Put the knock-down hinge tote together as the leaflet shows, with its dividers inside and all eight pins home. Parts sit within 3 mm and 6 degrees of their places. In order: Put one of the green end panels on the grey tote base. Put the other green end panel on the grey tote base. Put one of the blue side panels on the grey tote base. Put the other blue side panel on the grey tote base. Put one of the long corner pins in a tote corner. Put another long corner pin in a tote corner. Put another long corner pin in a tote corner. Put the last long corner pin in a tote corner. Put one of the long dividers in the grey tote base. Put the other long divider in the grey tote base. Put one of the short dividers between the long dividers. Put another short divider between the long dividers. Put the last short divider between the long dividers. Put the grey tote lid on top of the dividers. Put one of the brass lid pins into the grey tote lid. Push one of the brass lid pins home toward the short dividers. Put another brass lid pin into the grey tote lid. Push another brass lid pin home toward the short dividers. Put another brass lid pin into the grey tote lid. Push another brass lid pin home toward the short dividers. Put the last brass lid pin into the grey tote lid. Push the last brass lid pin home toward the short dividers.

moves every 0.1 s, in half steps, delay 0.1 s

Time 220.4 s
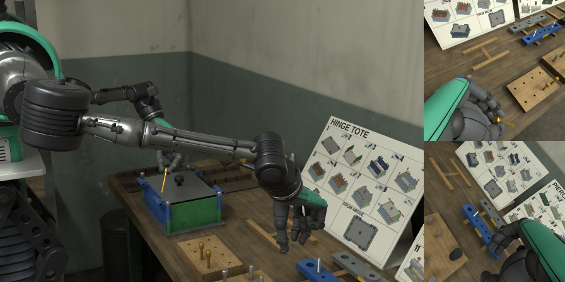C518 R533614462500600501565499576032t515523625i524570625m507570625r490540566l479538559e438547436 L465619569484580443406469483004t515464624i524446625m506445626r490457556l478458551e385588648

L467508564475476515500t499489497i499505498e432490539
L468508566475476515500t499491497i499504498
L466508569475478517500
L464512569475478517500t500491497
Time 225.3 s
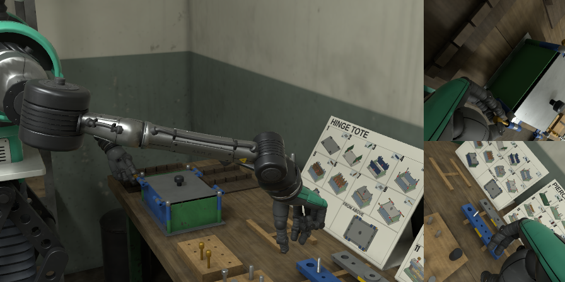C518 R533614462500600501565499576032t515523625i524570625m507570625r490540566l479538559e438547436 L437645622541502409469406484004t515464624i524446625m506445626r490457556l478458551e335578661

L498500501t500502500i500498500m500498500
L495500505t500502500i500498500m500497500
L491500513t500505500i500493500m500493500r500501501l500501501
L490502517t500505500i499491500m500492499r500503503
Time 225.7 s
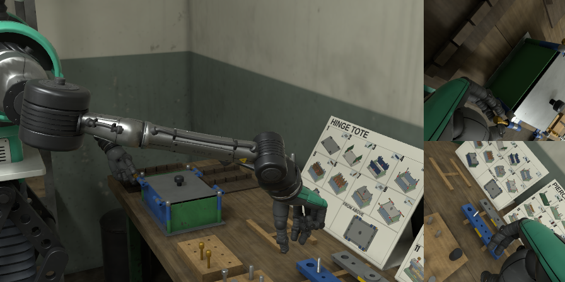C518 R533614462500600501565499576032t515523625i524570625m507570625r490540566l479538559e438547436 L436645622540502409469406484009t515467624i525444625m506442626r490457556l478458551e335578661

L490500517t501497500i499500500m501501499r500502510l501502509
L492500510t501493499i499505500m500506499r500501508l501502508
L495500505t500497500i500501500m500501500r500500506
L499500502t500499500i500501500m500499500
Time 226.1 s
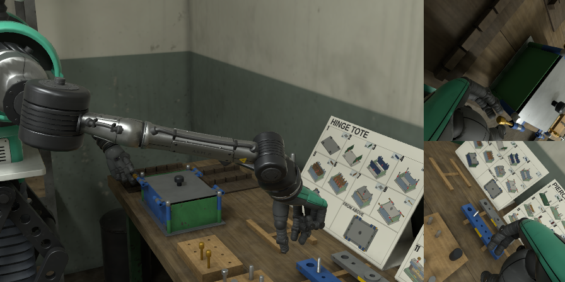C518 R533614462500600501565499576032t515523625i524570625m507570625r490540566l479538559e438547436 L435645625541502409469406484012t515467624i524440625m506440625r490460564l479461558e333577661

Lt500495499i500502499m500501499r500499500l500500499
Lt500499500i500502500m500502500r500500501l500499500
Lt500497500i500504500m500504500l500500501
L500500500t500498501m500503501l500500501
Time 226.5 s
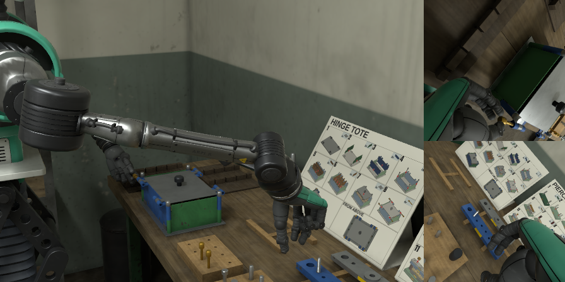C518 R533614462500600501565499576032t515523625i524570625m507570625r490540566l479538559e438547436 L434645625541502409469406484006t515463624i524443625m506441624r490460566l479461559e333577661

Li500504500m500504500
Lt500496500i500505500m500504500
Lt500495500m500505500
Lm500504500
